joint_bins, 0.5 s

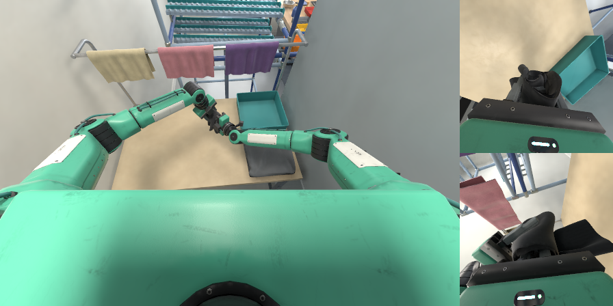R joints 53 15 -98 72 109 31 52, 688 101 266, 73 68 -7, -13 3 -99, 10. L joints 58 27 -74 78 62 -64 -89, 692 98 253, 23 -25 -94, 64 -69 34, 51. Torso joints 929. Base. Head 0 62. Camera 122 1 900, 47 0 -89, 0 -100 0

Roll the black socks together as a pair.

126 137 128 141 131 131 120 25 128 128 128 128 129 128 127 107 128 128 128 128 128 128
